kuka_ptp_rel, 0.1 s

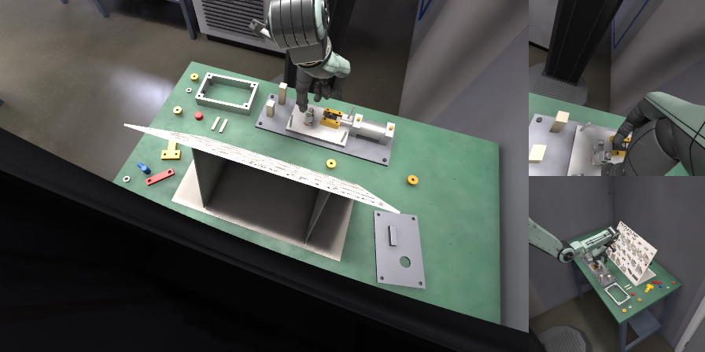R joints -7 25 65 20 -112 -143, 543 102 926, 16 -1 -99, -87 47 -14, 18, tips 19 30 149, 20 82 150, 8 52 89, -13 49 80. Torso joints 845. Base. Camera 964 136 1405, -37 -14 -92, -33 94 -1

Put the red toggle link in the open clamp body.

PTP_REL {A1 1.19, A2 -0.20, A3 0.97, A4 0.69, A5 -0.16, A6 3.03}
GRIP(17.5)
